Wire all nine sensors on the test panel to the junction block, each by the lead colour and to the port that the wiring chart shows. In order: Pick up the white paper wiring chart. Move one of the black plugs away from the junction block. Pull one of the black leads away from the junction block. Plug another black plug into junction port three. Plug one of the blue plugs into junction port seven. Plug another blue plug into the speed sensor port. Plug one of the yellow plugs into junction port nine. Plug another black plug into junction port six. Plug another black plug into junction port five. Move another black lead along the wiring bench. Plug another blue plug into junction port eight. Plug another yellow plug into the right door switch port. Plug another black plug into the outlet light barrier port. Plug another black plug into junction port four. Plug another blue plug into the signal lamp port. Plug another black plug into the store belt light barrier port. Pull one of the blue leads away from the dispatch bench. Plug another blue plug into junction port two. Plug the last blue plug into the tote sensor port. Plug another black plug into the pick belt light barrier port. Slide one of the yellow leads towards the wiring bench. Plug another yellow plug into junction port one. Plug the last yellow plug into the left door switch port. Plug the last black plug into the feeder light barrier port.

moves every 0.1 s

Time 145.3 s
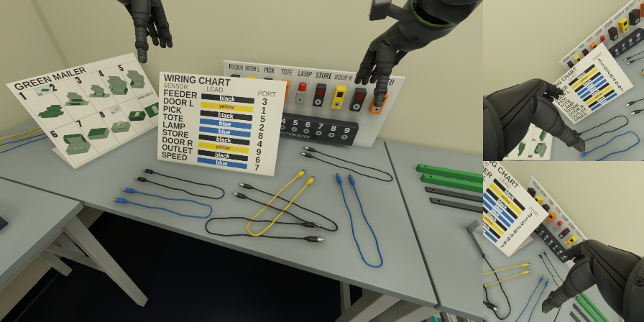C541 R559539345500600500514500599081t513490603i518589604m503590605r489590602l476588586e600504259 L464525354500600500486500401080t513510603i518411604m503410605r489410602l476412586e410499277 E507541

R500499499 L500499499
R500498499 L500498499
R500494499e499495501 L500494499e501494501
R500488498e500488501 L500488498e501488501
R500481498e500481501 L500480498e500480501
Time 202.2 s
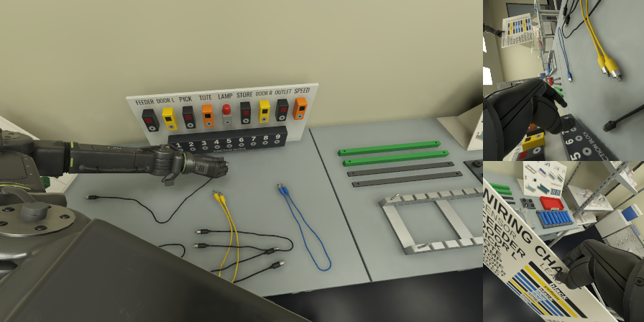C554 R690566214484598490581519556000t512533604i518543605m504543604r489541601l477541592e611528175 L484646348543564564416504554014t513479604i513442606m506463562r492466556l482467550e396574304 E523554

L494482462497520503500
L494491475497512503500
hold
hold
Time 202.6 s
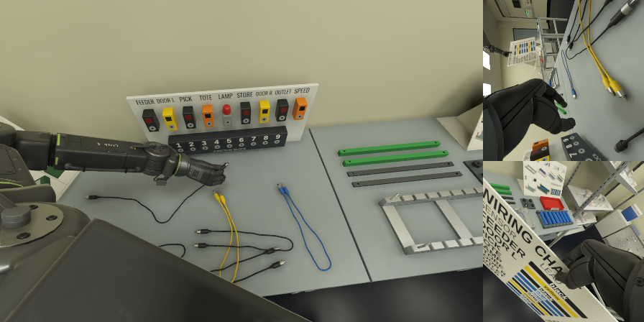C554 R690566214484598490581519556000t512533604i518543605m504543604r489541601l477541592e611528175 L483643340549567556424503565014t513479604i513442606m506463562r492466556l482467550e394567304 E523554

hold
hold
hold
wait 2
L498499499
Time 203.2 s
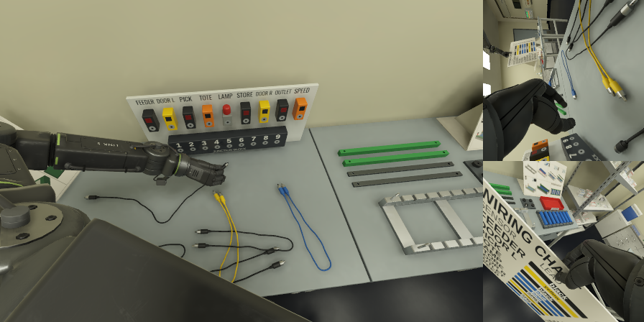C554 R690566214484598490581519556000t512533604i518543605m504543604r489541601l477541592e611528175 L483643339550567555424503565014t513479604i513442606m506463562r492466556l482467550e394567304 E523554

hold
hold
hold
L497505506500501499500
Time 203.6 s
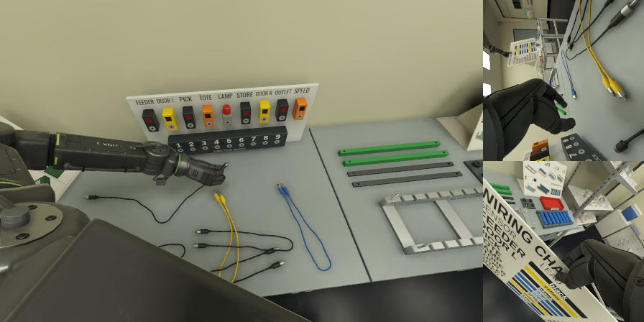C554 R690566214484598490581519556000t512533604i518543605m504543604r489541601l477541592e611528175 L483643339550567555424503565014t513479604i513442606m506463562r492466556l482467550e394567304 E523554

L497511514
L496519525
L495525534
L494528539
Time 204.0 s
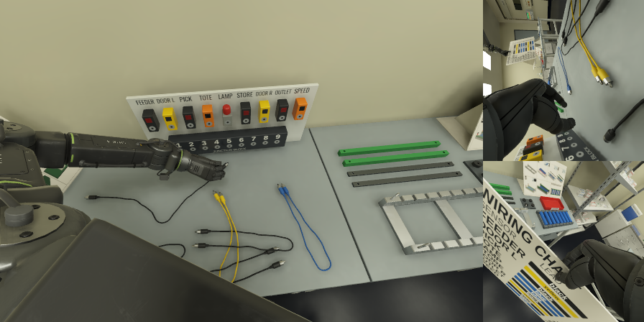C554 R690566214484598490581519556000t512533604i518543605m504543604r489541601l477541592e611528175 L482650348551567554425504566014t513479604i513442606m506463562r492466556l482467550e397571307 E523554

L494528539
L495524533
Rt502530483i498478487r501497499 L496518525
L496510514
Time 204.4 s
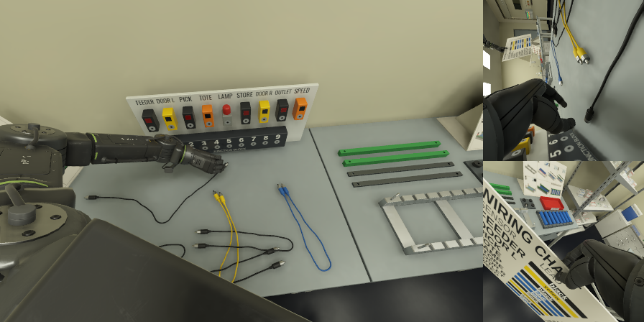C554 R690566214484598490581519556000t512534604i518543605m504543604r489541602l477541592e611528175 L481658359551567554425504566014t513479604i513442606m506463562r492466556l482467550e405578311 E523554

hold
L498501501
hold
L499500499
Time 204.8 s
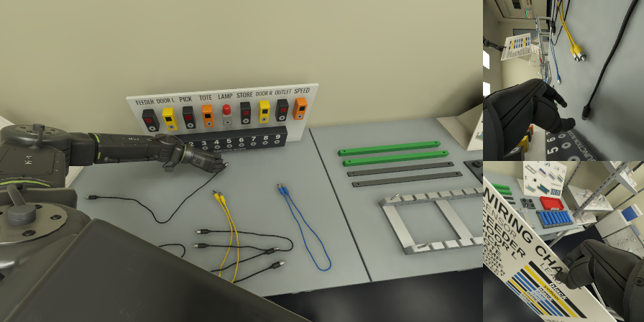C554 R690566214484598490581519556000t512534604i517543605m504543604r489541602l477541592e611528175 L480658360551567555425503566014t513479604i513442606m506463562r492466556l482467550e406579311 E523554

hold
L500504501
L502511503
L503517505
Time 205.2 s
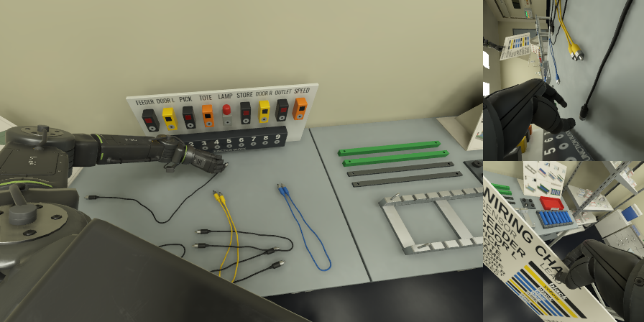C554 R690566214484598490581519556000t512534604i517543605m504543604r489541602l477541592e611528175 L481660361551567555425503566014t513479604i513442606m506463562r492466556l482467550e407580312 E523554

L503520505
L502520504
L501519502
L500514500
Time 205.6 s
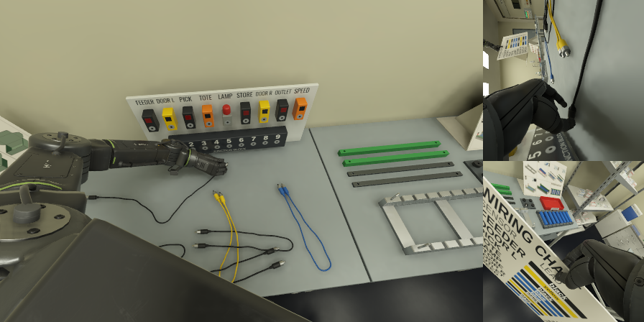C554 R690566214484598490581519556000t512534604i517543605m504543604r489541602l477541592e611528175 L482667362551567554425504566014t513479604i513442606m506463562r492466556l482467550e412585312 E523554

L499508500
hold
hold
hold
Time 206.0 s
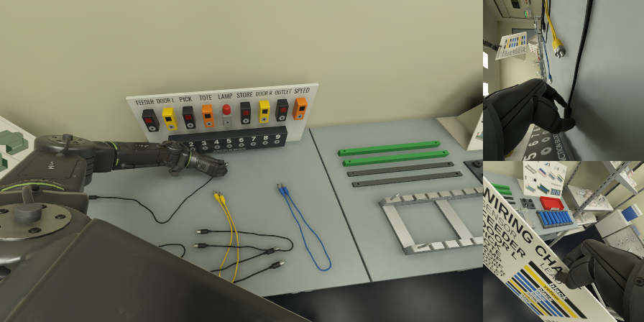C554 R690566214484598490581519556000t512534604i517543605m504543604r489541602l477541592e611528175 L482669362551567555425503566014t513479604i513442606m506463562r492466556l482467550e413587312 E523554

L498500500
hold
L499500500
L499500500
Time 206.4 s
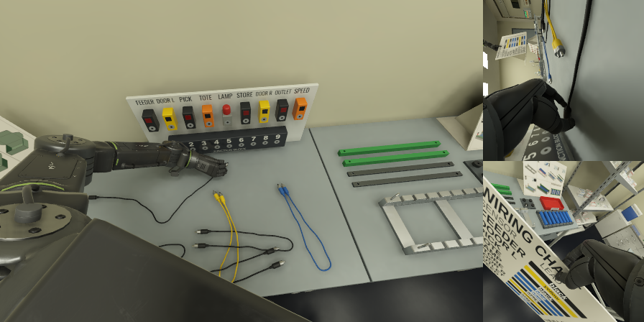C554 R690566214484598490581519556000t512534604i517543605m504543604r489541602l477541592e611528175 L482669362551567555425503566013t512479604i513442606m506463562r492466556l482467550e413587312 E523554

hold
Lt500501500
hold
hold
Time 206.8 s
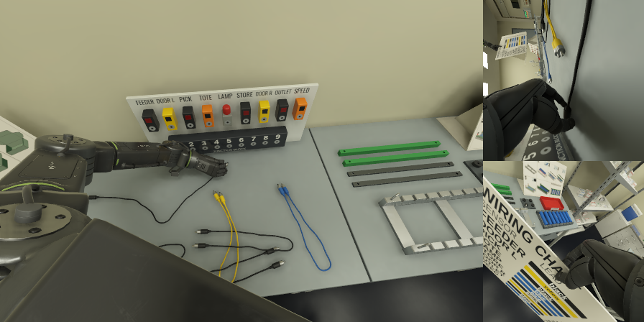C554 R690566214484598490581519556000t512534604i517543605m504543604r489541602l477541592e611528175 L482669362551567555425503566014t512479604i513442606m506463562r492466556l482467550e413587312 E523554

Lt501495500i500506500
hold
Li500506500
Lt500495500i500506500
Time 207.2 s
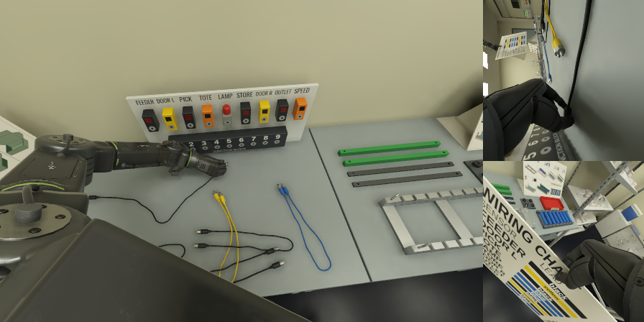C554 R690566214484598490581519556000t512534604i517543605m504543604r489541602l477541592e611528175 L482669362551567555425503566006t512475604i513448606m506463562r492466556l482467550e413587312 E523554

Lt500496500i500506500
Lt500495500i501507500
Lt501496499i501505498
Lt502491497i502510496m500501498r500500498l500500498
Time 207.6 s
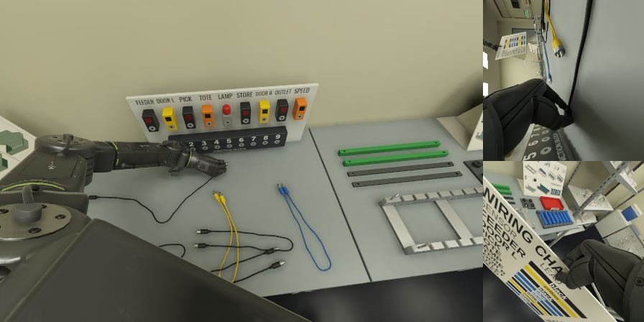C554 R690566214484598490581519556000t512534604i517543605m504543604r489541602l477541592e611528175 L482669362551567555425503566004t512473605i513451607m506463562r492466556l482467550e413587312 E523554

Lt502486495i502514494m500500497
Lr500500497
Lt502485495i503514495m500500497l501500498
Lr500500498
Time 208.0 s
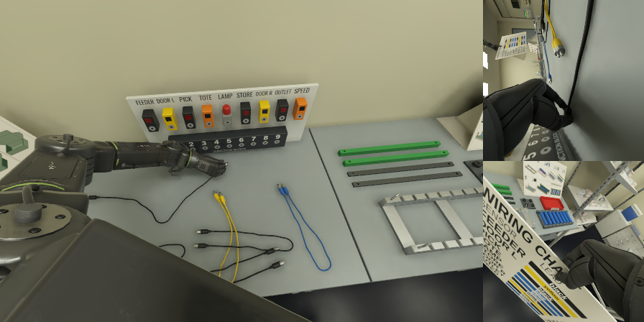C554 R690566214484598490581519556000t512534604i517543605m504543604r489541602l477541592e611528175 L482669362551567555425503566002t512472604i514452606m506463558r492466552l482467547e413587312 E523554

Lm500500497r500500498l501500498
hold
Lm500500497r500500498l500500498
hold
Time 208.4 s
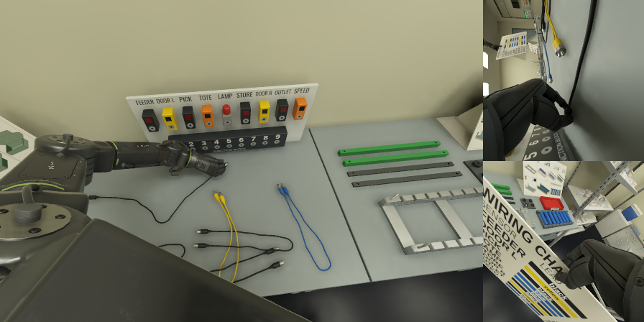C554 R689566214484598490581519556000t512534604i517543605m504543604r489541602l477541592e611528175 L482668363551567555425503566002t512472604i515452606m506463555r492466550l483467545e413587312 E523554

L498500499m500500498r499500498l500500498
L498491499
L498481499
L499472500t503486495m500499499r500499499l500499499
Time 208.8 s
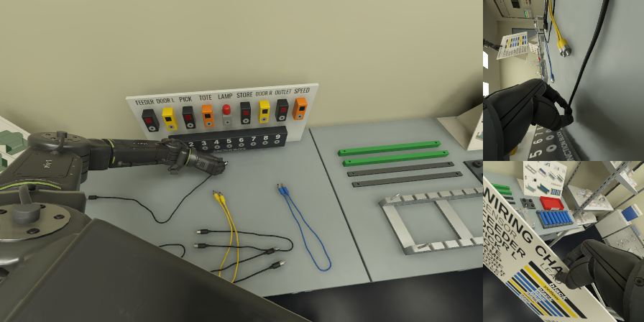C554 R689566214484598490581519556000t512534604i517543605m504543604r489541602l477541592e611528175 L482665362550567555425503566002t512472604i516452606m506463554r491466549l482467544e411585312 E523554

L499471499
L499479499
hold
Lt503486496i500515494r500499499l500499500
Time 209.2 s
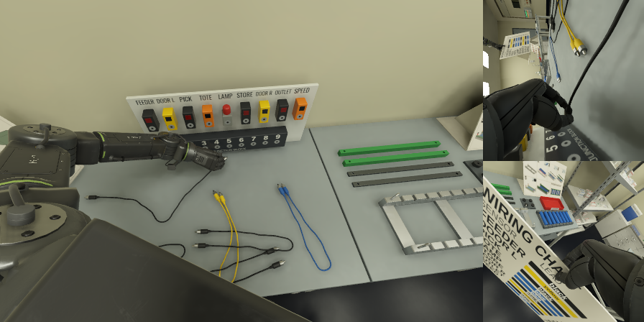C554 R690566214484598490581519556000t512534604i517543605m504543604r489541602l477541592e611528175 L482658362550567555425503566002t513472604i516452606m506462553r492465548l482466543e408580313 E523554

hold
hold
hold
L496490496500495500500
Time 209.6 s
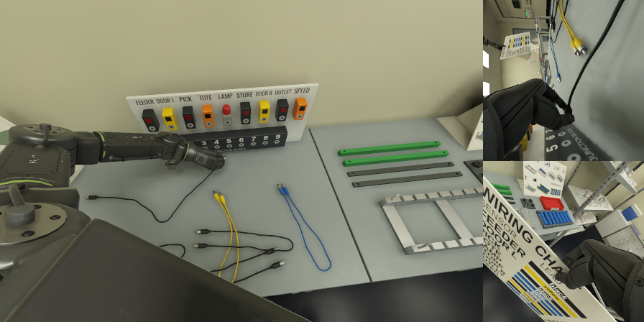C554 R690566214484598490581519556000t512534604i517543605m504543604r489541602l477541592e611528175 L482658362550567555425503566003t514472605i513452606m506462553r492465547l482465543e408580312 E523554

L493481493500488500500
L489472488501479500500
L486468484501473500500
L485473481500470501500
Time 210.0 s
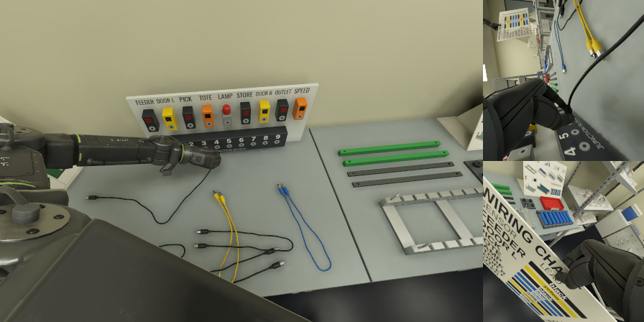C554 R690566214484598490581519556000t512534604i517543605m504543604r489541602l477541592e611528175 L479649359535567566411503545003t515472605i513452606m506462553r492465547l482465543e399574307 E523554

L485480481500470501500
L485492482500470502500
L484502483500469502500t500486495r500499499
L483511490500470501500
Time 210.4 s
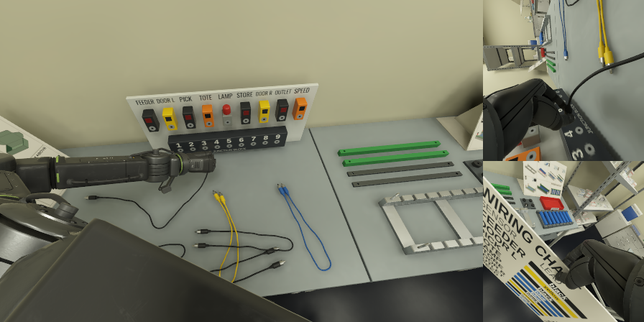C554 R690566214484598490581519556000t512534604i517543605m504543604r489541602l477541592e611528175 L473647353509568573401501511003t515472605i513452606m506462553r492464547l482465543e391577295 E523554

L483518499501473501500e502534472
L486520513501481500500e508528487
L490520526e513521502
L494518533e514515510
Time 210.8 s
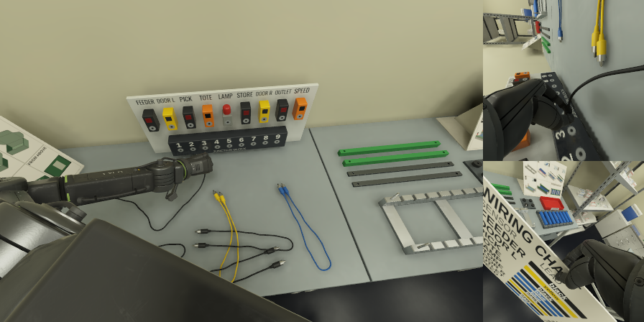C554 R690566214484598490581519556000t512534604i517543605m504543604r489541602l477541592e611528175 L469653357493568573400500491003t514472605i513452606m506462553r492464547l482465543e393587289 E523554

L495515533
L497510524t499486495
hold
hold
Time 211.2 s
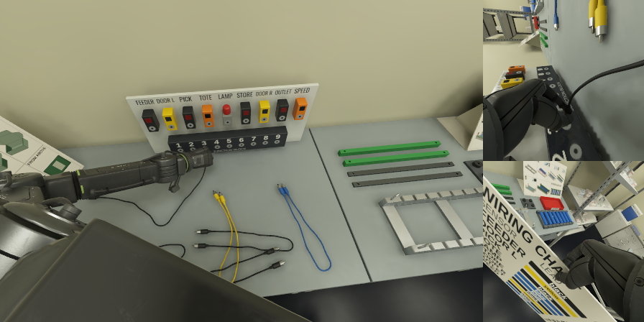C554 R690566214484598490581519556000t512534604i517543605m504543604r489541602l477541592e611528175 L468657366493567574400500490003t513472604i513452606m506462553r492464547l482465543e397590292 E523554

L498500499
hold
hold
hold
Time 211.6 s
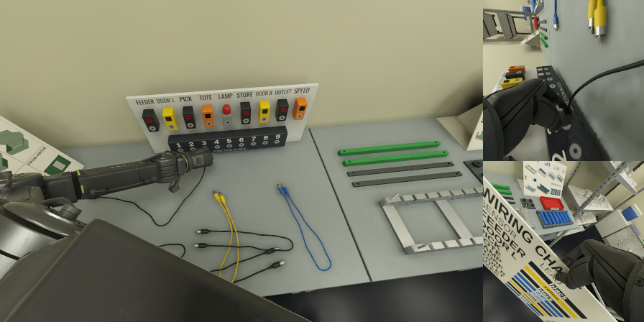C554 R690566214484598490581519556000t512534604i517543605m504543604r489541602l477541592e611528175 L468657366493567574400500490003t512472604i513452606m506462553r492464547l482465543e397590293 E523554

L499500503
L500500505
Ri498479488m500492495 L500500506
L499499506
